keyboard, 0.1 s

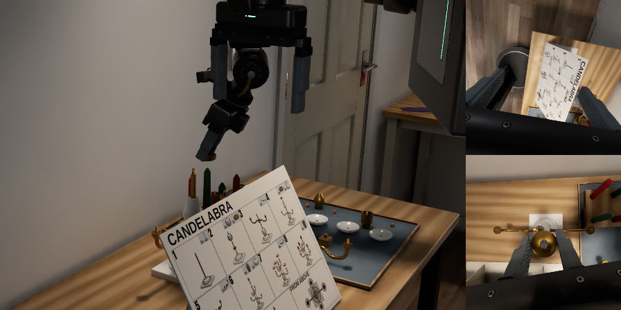R -43 428 1347, -41 90 14, 34 0 94, 37. L 39 199 872, 0 100 0, -83 1 55, 110. Camera 1507, 1 31 95, 100 -3 0

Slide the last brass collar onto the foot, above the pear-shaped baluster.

R> a10 f2 s1 x12
